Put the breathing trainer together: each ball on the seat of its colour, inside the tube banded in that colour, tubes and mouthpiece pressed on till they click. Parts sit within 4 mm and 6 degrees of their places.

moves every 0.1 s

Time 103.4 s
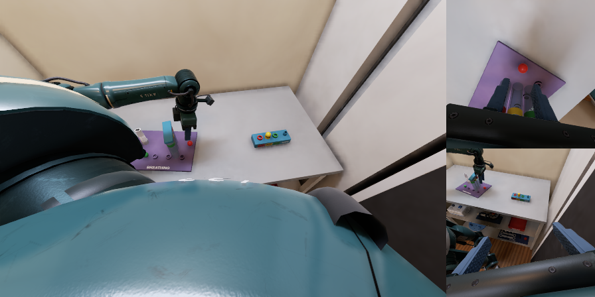C555 R599548238469558575583478551110e596580163 L463625353482598495530500405040e406562323 E532556

L504530501
L502532501
L500527500500500501500
L499518499500500501474
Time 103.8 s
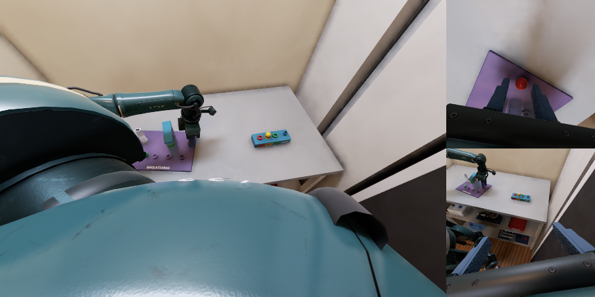C555 R599548238469558575583478551110e596580163 L464638353481598494530500405040e409568322 E532556

L499509499
L499504500
hold
hold
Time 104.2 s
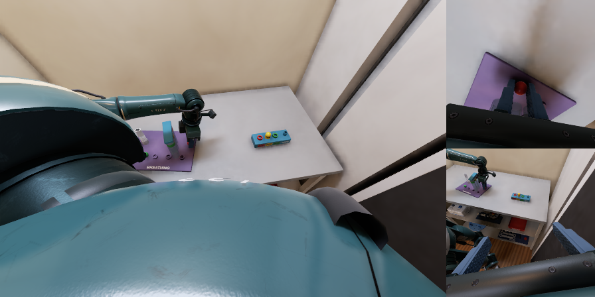C555 R599548238469558575583478551110e596580163 L464640353481598494530500405021e410569322 E532556

hold
hold
L499500500500500500490
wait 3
L503490500501499499500
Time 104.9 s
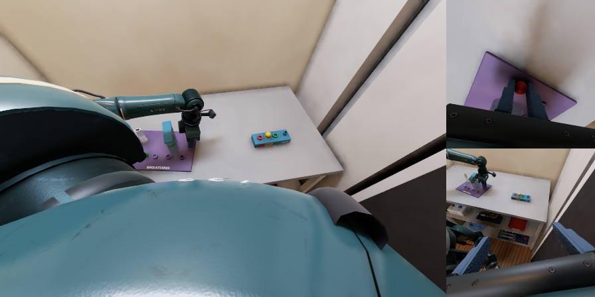C555 R599548238469558575583478551110e596580163 L464640353481598494530500405021e409569322 E532556

L509482501501498497500
L526482502503496494500
L544489503505495492500
L554493503506494491500
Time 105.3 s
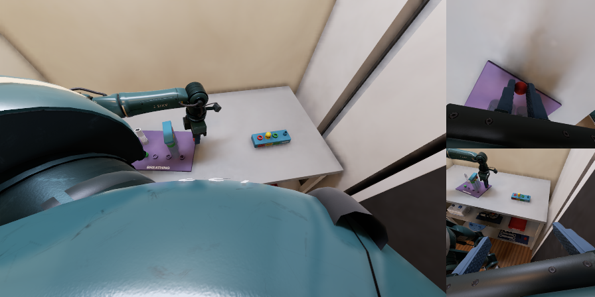C555 R599548238469558575583478551110e596580163 L474634353489599498535502406021e412570324 E532556

L555493504506493490500
L555494504507493490500
L556494504507494490500e532519504
L556494504507494491500
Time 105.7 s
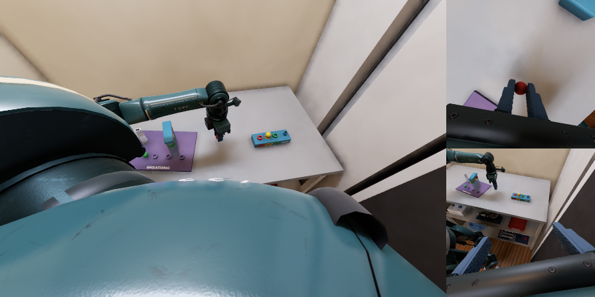C555 R599548238469558575583478551110e596580163 L498631355503600507544505410021e425577326 E532556

L555494505508493491500
L555494504508493491500
L554494504508494491500
L552494504508494492500
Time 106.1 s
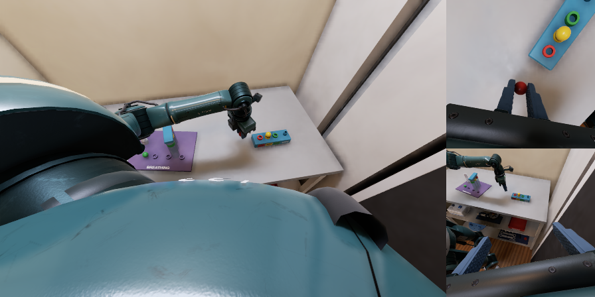C555 R599548238469558575583478551110e596580163 L521628357514597518554508416021e441582328 E532556

L548494504508494492500
L538495503507495494500
L525497502505497496500
L513498501
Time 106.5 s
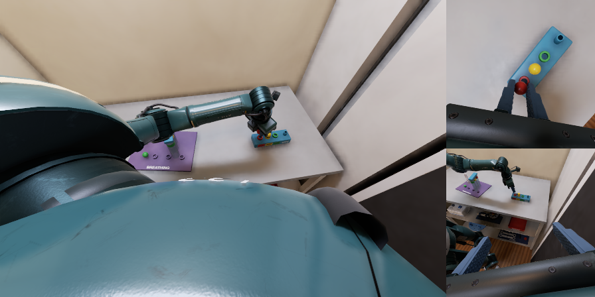C555 R599548238469558575583478551110e596580163 L537626358520594528560511421021e453584327 E532556

hold
hold
hold
hold
L500509500
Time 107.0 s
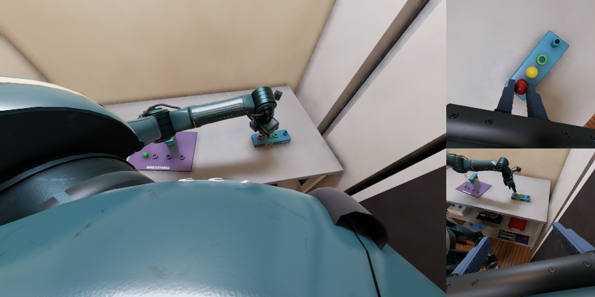C555 R599548238469558575583478551110e596580163 L538626358521593529560511421021e454584327 E532556

L501517501
L501519500
L500515500500500499515
L500509500500500499511
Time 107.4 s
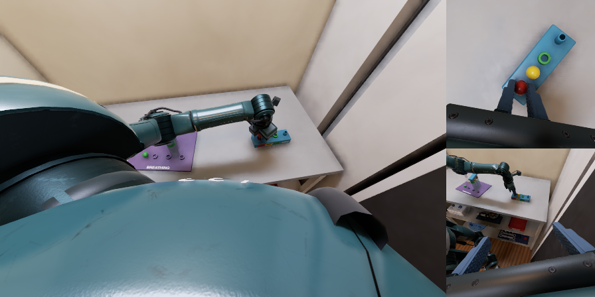C555 R599548238469558575583478551110e596580163 L539633358521593529560510421023e454586326 E532556

L499504500
L500501500
hold
hold
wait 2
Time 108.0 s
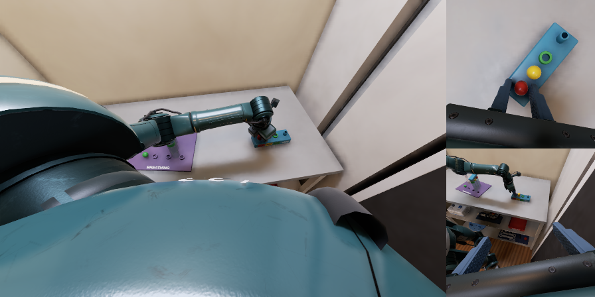C555 R599548238469558575583478551110e596580163 L538634358521593529561510421032e453586325 E532556

L500488499499501501500
L497475497499504502500
L489464495498509503500
L478463493496514505508
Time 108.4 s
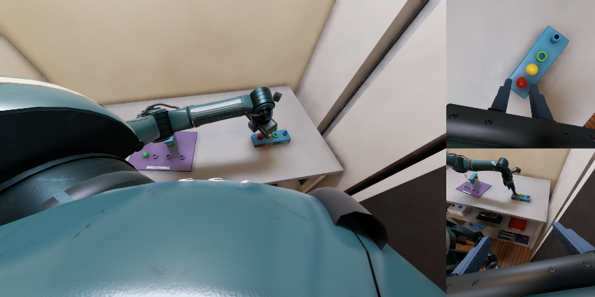C555 R599548238469558575583478551110e596580163 L536625357521594526555511417032e452583328 E532556

L465469491495517506500
L453479490495519507500
L446486489495519507500
L444489489495518507500e455485497
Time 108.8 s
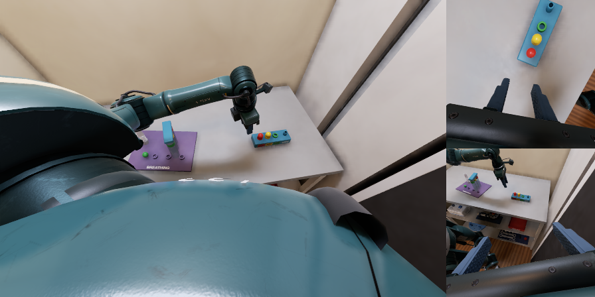C555 R599548238469558575583478551110e596580163 L519615353518597515531509405040e436576331 E532556

L444491489496518508500
L444492489497518508500
L443493489497518508500
L442493490497519508500
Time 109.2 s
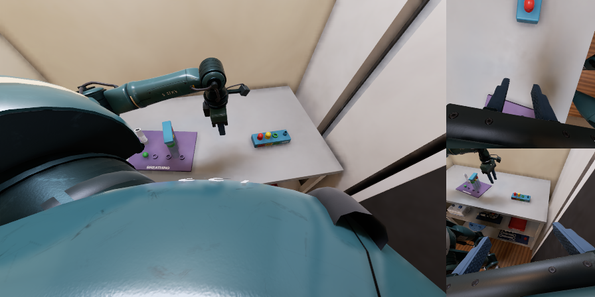C555 R599548238469558575583478551110e596580163 L495611349510599508505507400040e417567328 E532556

L442494490498519508500
L443493490499518508500
L443493490499518508500
L443492491500518508500
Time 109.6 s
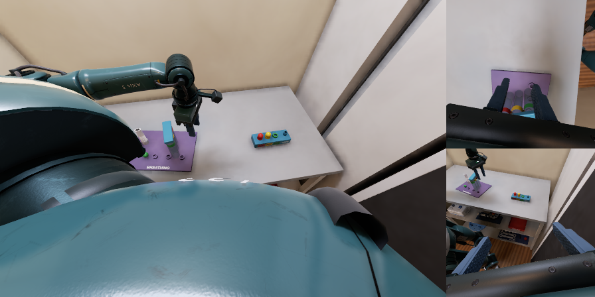C555 R599548238469558575583478551110e596580163 L471608345500600505477505403040e399552320 E532556

L443493491501518508500
L443494491501518508500
L444496491502518508500
L444500492502518507500
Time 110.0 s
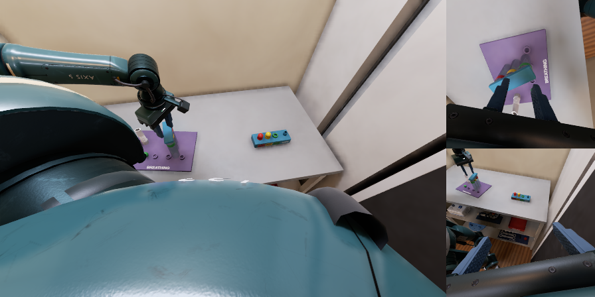C555 R599548238469558575583478551110e596580163 L447606341491599509451504413040e387528307 E532556

L445508492503518507500
L448516493503518507500
L458527495504517507500
L470535497504516506500
